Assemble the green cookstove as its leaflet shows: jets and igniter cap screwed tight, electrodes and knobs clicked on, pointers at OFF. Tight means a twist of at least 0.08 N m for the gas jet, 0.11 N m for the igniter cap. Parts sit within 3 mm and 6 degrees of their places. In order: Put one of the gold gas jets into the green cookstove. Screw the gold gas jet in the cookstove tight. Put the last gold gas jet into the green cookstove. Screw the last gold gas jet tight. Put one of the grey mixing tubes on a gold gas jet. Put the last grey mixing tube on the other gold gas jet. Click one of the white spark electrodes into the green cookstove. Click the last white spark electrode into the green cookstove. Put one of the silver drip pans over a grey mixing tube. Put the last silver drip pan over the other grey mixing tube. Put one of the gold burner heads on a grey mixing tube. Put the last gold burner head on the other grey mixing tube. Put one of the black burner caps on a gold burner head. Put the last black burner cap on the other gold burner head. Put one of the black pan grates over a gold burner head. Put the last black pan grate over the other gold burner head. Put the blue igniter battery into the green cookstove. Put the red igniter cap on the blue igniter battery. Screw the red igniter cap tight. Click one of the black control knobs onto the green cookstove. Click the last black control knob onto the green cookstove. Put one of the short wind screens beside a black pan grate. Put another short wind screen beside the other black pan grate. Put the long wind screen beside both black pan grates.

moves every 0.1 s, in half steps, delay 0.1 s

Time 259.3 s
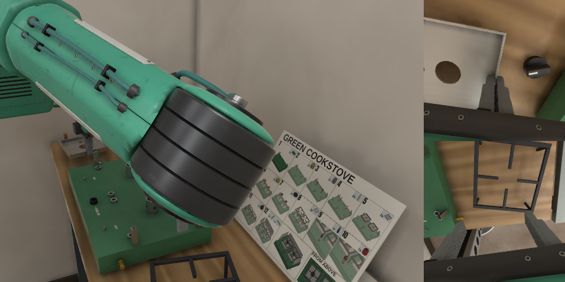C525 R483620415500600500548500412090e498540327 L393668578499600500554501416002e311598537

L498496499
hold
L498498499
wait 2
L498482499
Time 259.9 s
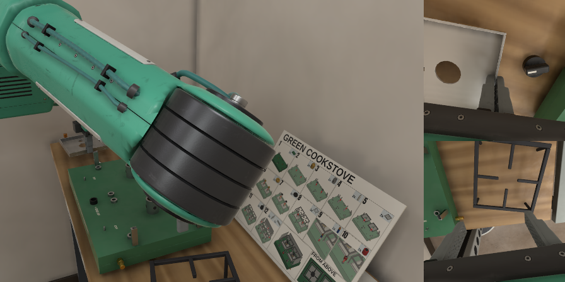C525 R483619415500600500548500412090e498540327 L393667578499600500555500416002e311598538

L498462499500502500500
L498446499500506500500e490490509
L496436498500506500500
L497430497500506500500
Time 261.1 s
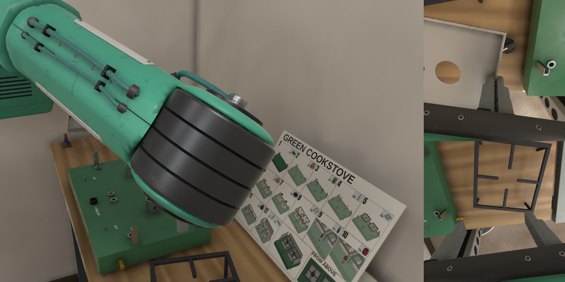C525 R483619415500600500548500412090e498540327 L398642570500600500525500403002e307590548

L519498467501528498500
L519500467501528498500
L518500468500528500500
L516500468500528500500
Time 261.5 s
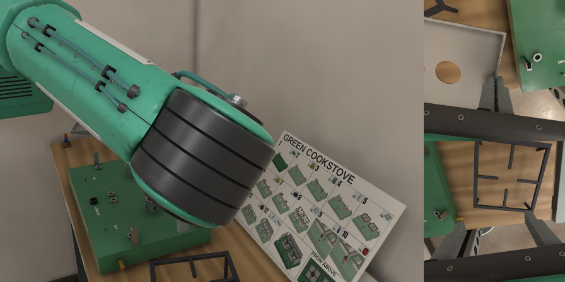C525 R483620415500600500548500412090e498540327 L403642563500600500503500400002e310590552

L517500466500528500500
L518498464500528500500
L515496465500526500500
L514496467500526500500
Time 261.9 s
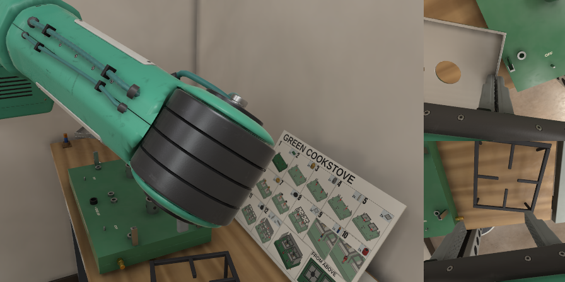C525 R483620415500600500548500412090e498540327 L407642555500600500482500402002e313590556

L514496467500528500500
L517498466501528498500e520512504
L519498467501528498500
L516498468500528500500
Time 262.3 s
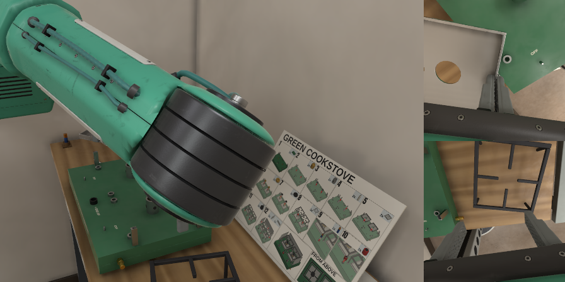C525 R483619415500600500548500412090e498540327 L411642548500600500461500408002e318592558

L515498470500528500500
L518498468500528500500
L519496467501528498500
L518496464501528498500
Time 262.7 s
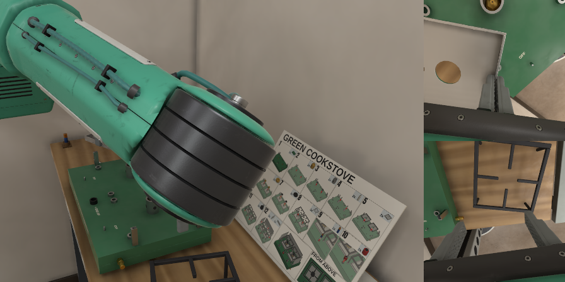C525 R483620415500600500548500412090e498540327 L415642541500600500442500418002e323594560

L515496465500526500500
L516498468500526500500
L518500468498528499500
L516500468498528499500
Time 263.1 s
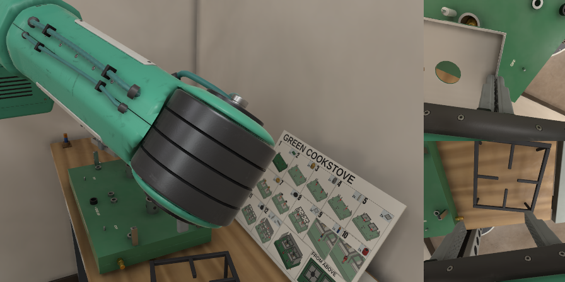C525 R483620415500600500548500412090e498540327 L419642533500600500426500433002e330597561

L516498468501528498500
L516498468501528498500
L515502470500526500500
L512514477500520500500
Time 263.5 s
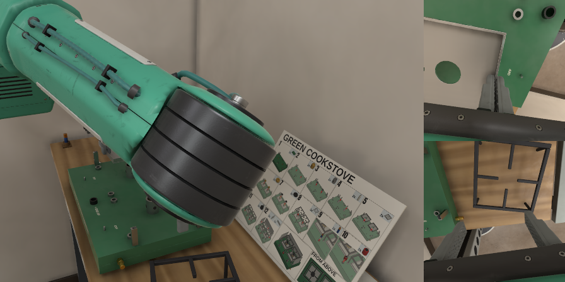C525 R483620415500600500548500412090e498540327 L423642526500600500413500450002e337600562

L506524485501510498500
L500528496
L496526500
L495516502
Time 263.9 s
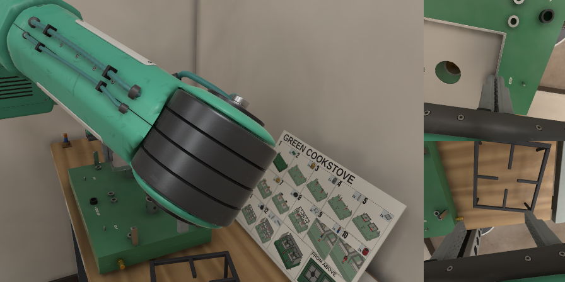C525 R483620415500600500548500412090e498540327 L424648524500600500410500456002e340602561

Le498504495
hold
hold
hold
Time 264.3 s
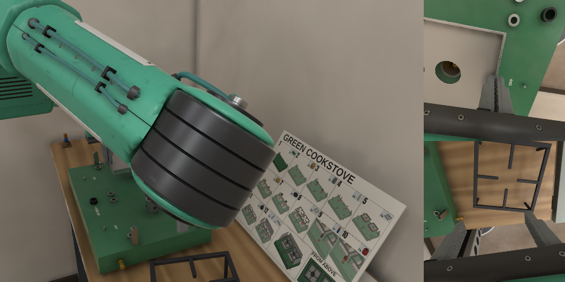C525 R483620415500600500548500412090e498540327 L424649524500600500410500456002e339603560

L500498500500502500500
hold
L501502498
L502506496
L499508497
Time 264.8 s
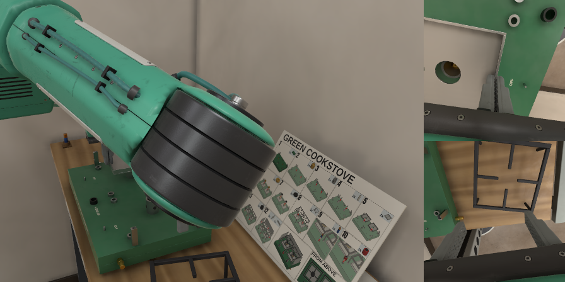C525 R483620415500600500548500412090e498540327 L425649524500600500410500457002e339603560

L498508499
L498506499
L498506499
L498508499
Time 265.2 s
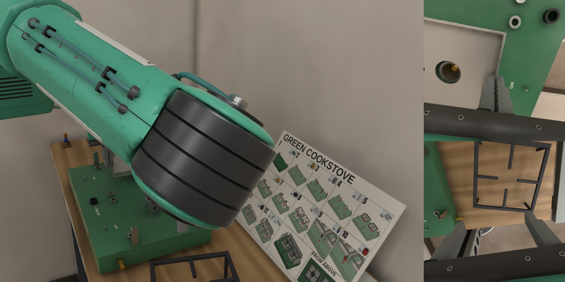C525 R483620415500600500548500412090e498540327 L425651523500600500410500457002e339603559

L498510499
L498510499
L497496501
L497494501
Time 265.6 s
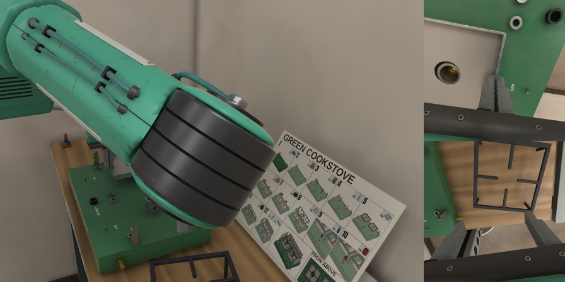C525 R483619415500600500548500412090e498540327 L425653523500600501410501457003e339603559

hold
hold
hold
hold
L496498500
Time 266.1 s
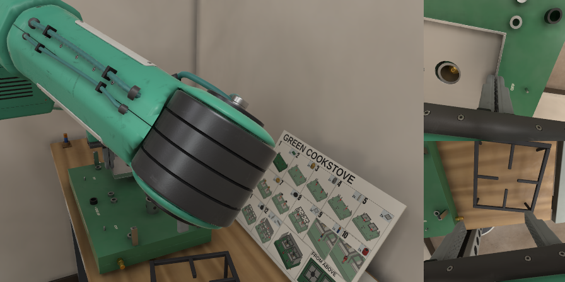C525 R483620415500600500548500412090e498540327 L425653523500600500410500457002e339603559

L493498501501498498500
hold
hold
hold
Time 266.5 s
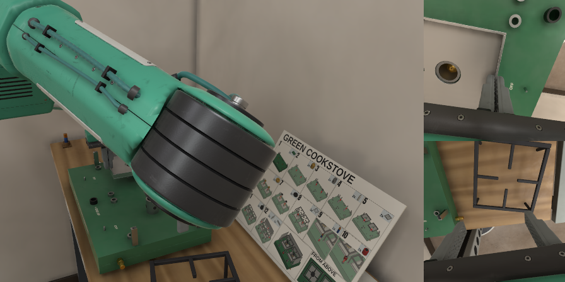C525 R483620415500600500548500412090e498540327 L424653523500600500410500456002e338603559

hold
L497500501
L499502502
L500504500
L498506499
L497506501
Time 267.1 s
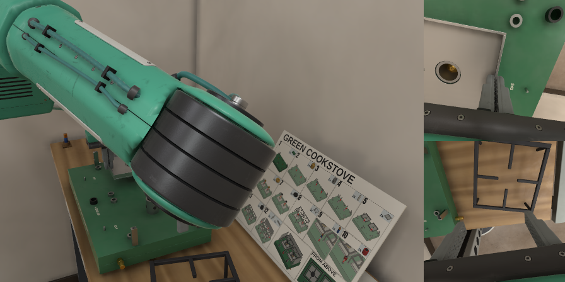C525 R483620415500600500548500412090e498540327 L424653524500600500410500456002e338603559

L497506501
L498506499
L498508499
L498510499
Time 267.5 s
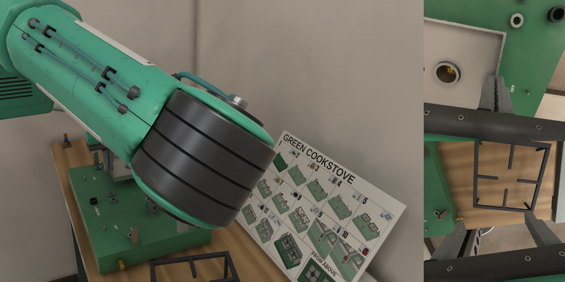C525 R483620415500600500548500412090e498540327 L424655524500600500410500456002e338603559

L498510499
L498510499
L497510501
L497510501
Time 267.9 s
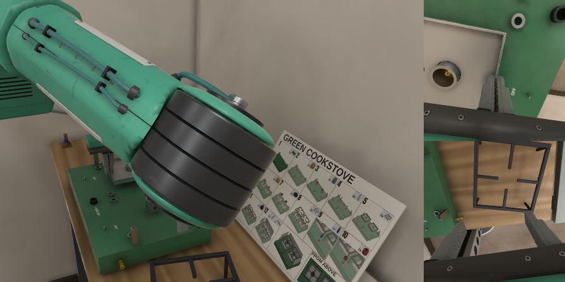C525 R483620415500600500548500412090e498540327 L424658524500600500410500456002e338603558

L498508499
L498508499
L498510499
L498510499
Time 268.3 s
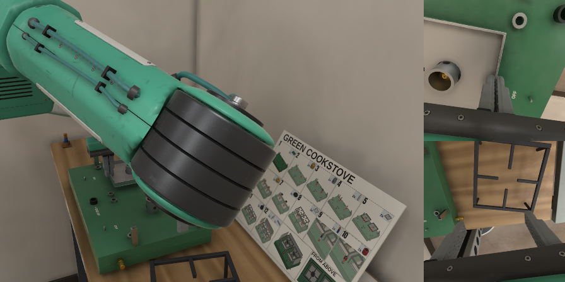C525 R483620415500600500548500412090e498540327 L424660524500600500410500456002e338603558

L498510499
L498510499
L498510499
L497508501
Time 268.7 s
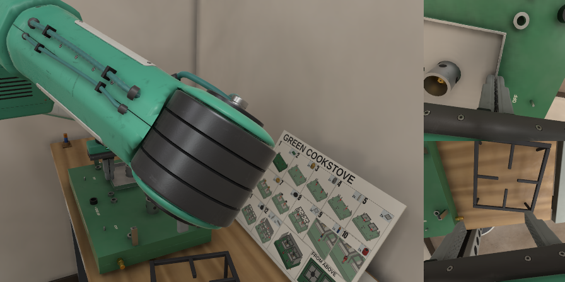C525 R483620415500600500548500412090e498540327 L424663523500600500410500456002e338604557

L498498499
hold
hold
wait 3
L497500501500500500516
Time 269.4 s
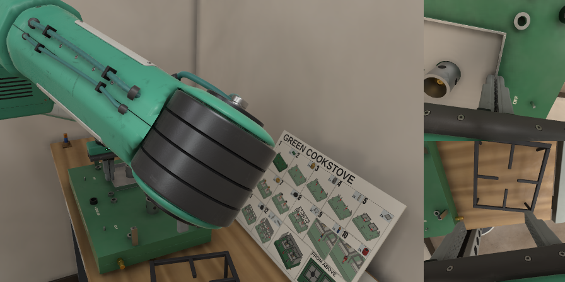C525 R483620415500600500548500412090e498540327 L424663523500600500410500456002e338604557

hold
hold
hold
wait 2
L498480499
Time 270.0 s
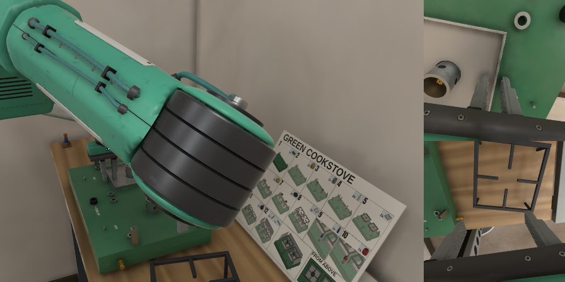C525 R483620415500600500548500412090e498540327 L424664524500600500410500456018e338604557

L498458499
L499442502
L498432504
L503426514
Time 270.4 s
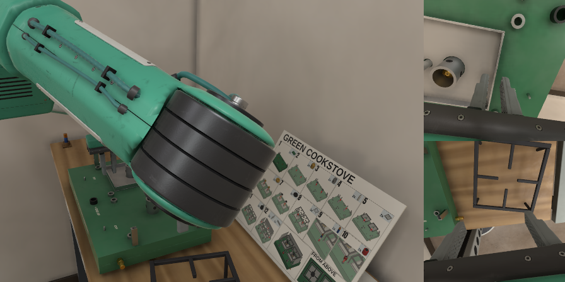C525 R483620415500600500548500412090e498540327 L424656523500600500410500456018e338603559

L511430526
L519450547
L526472567
L531486576e516482529
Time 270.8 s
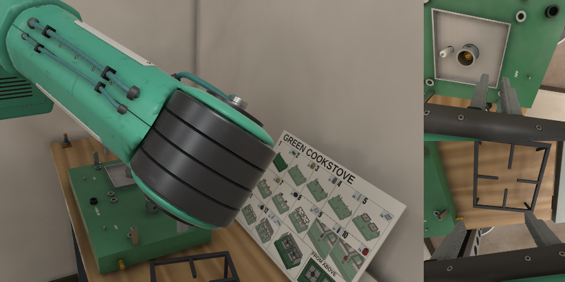C525 R483620415500600500548500412090e498540327 L427642529500600501410501456018e342600565

L532494577e518486525
L533496575e519486526
L534494578500500500500e522486525
L534494578
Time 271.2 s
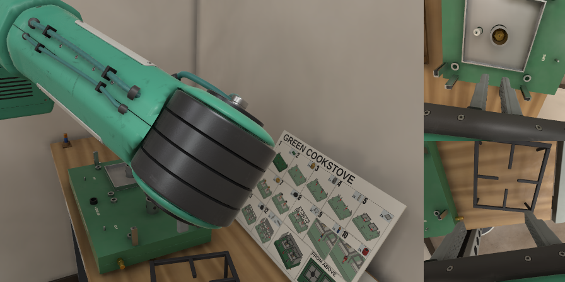C525 R483620415500600500548500412090e498540327 L434640546500600500410500456018e345597571

L534496578500498500500
L532498579
L530498578
L528498577
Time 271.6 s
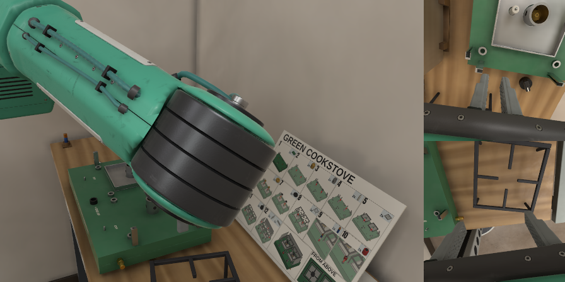C525 R483620415500600500548500412090e498540327 L442639564500600500411499455018e351593576

L529496580
L531494576
L530494572
L532494572
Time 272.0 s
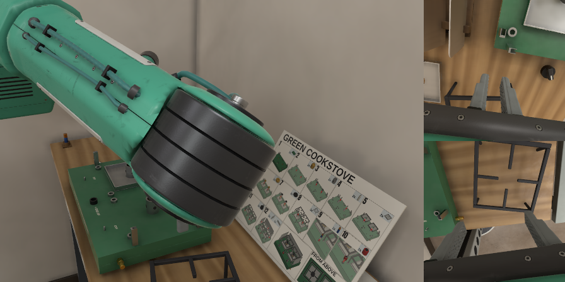C525 R483620415500600500548500412090e498540327 L449639581500600499411499455018e357590580

L532494577
L531494576
L530494578
L531496576
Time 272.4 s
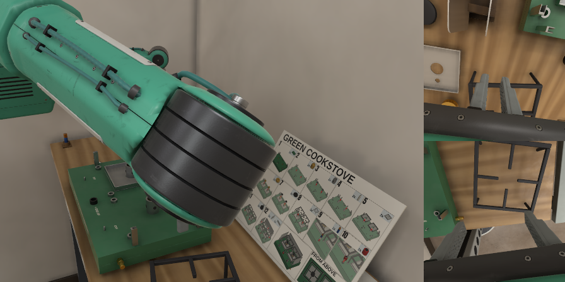C525 R483620415500600500548500412090e498540327 L457638598499600499411499455018e365587584

L531498576
L531502576
L530512572501498498500
L522538551
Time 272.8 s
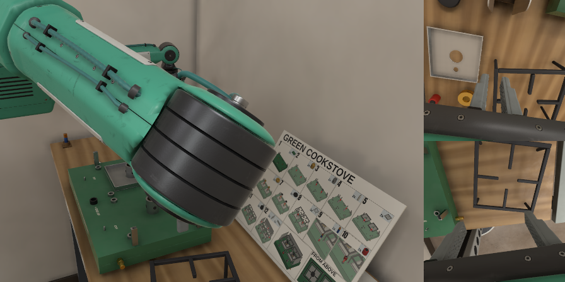C525 R483619415500600500548500412090e498540327 L464638616499600499411499455018e376584586

L513564530
L508578512
L503580503
L500574500
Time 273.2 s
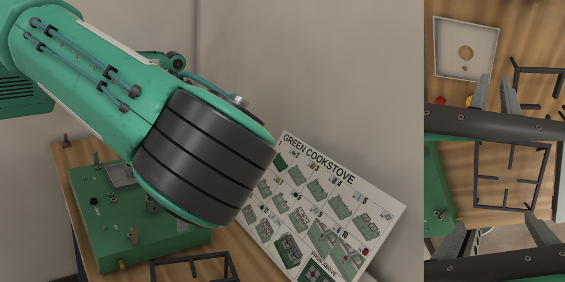C525 R483619415500600500548500412090e498540327 L468651624500600499411499455018e384585584

L499560497
L498544499
L498532499
L498516499
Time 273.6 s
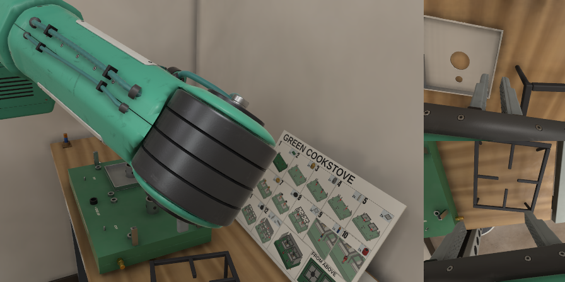C525 R483620415500600500548500412090e498540327 L468665624500600499411500455018e388589581

hold
hold
hold
L498512499
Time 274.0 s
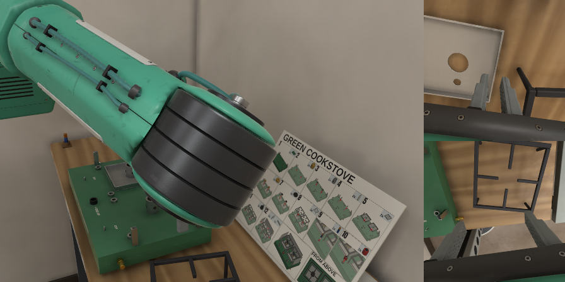C525 R483620415500600500548500412090e498540327 L468667624500600500411500455018e389589580

L498528499
L499532497502502501500
L498528499
L498516499
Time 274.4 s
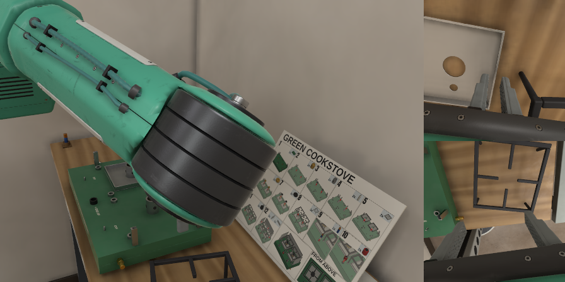C525 R483620415500600500548500412090e498540327 L468673624500600500411500455018e391590578

hold
hold
hold
hold
L498500499
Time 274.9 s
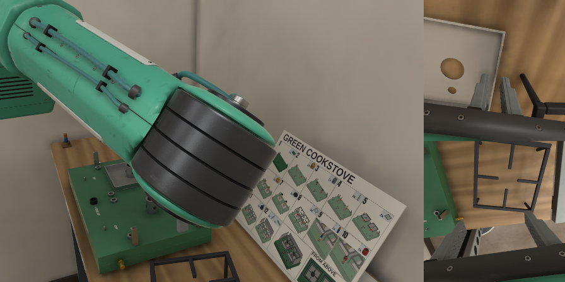C525 R483619415500600500548500412090e498540327 L468674624500600500411500455018e392590578

L497502501
L497504501
L498506499
L496506498
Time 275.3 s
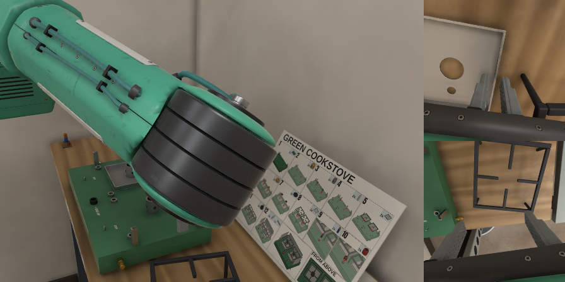C525 R483620415500600500548500412090e498540327 L468675624500600500411500455018e393590578

L496506498
L497506497
L497506497
L496506498
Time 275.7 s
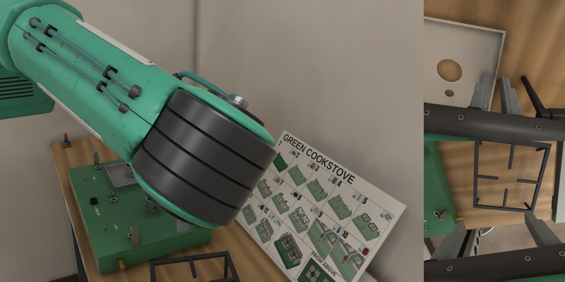C525 R483620415500600500548500412090e498540327 L468677624500600500411500455018e393591577

L498504499
hold
L498500499
hold
